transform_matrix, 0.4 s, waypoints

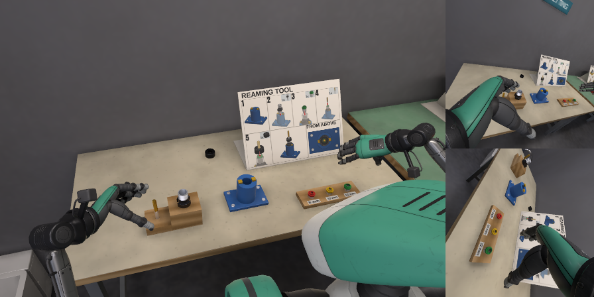R 544 -293 162, 45 -17 -88, 32 95 -2, 96, tips 15 -12 123, 21 106 124, 4 106 125, -13 107 122, -28 104 102. L 387 382 281, 10 -82 -57, -99 -9 -5, 96, tips 15 12 123, 21 -106 124, 4 -106 125, -13 -107 122, -28 -104 102. Base. Camera -154 302 879, 76 -15 -64, -20 -98 0
right matrix: -0.836 0.319 0.447 0.544 0.272 0.948 -0.168 -0.293 -0.477 -0.019 -0.879 0.162; gripper: 0.096; thumb: 0.015 -0.012 0.123; index: 0.021 0.106 0.124; middle: 0.004 0.106 0.125; ring: -0.013 0.107 0.122; little: -0.028 0.104 0.102
left matrix: 0.016 -0.995 0.101 0.387 -0.571 -0.092 -0.816 0.382 0.821 -0.045 -0.569 0.281; gripper: 0.096; thumb: 0.015 0.012 0.123; index: 0.021 -0.106 0.124; middle: 0.004 -0.106 0.125; ring: -0.013 -0.107 0.122; little: -0.028 -0.104 0.102
base: 0.000 0.000 0.000

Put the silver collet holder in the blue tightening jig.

right matrix: -0.836 0.319 0.447 0.544 0.272 0.948 -0.167 -0.293 -0.477 -0.019 -0.879 0.161
left matrix: -0.330 -0.943 -0.047 0.454 -0.669 0.269 -0.693 0.334 0.666 -0.197 -0.720 0.248
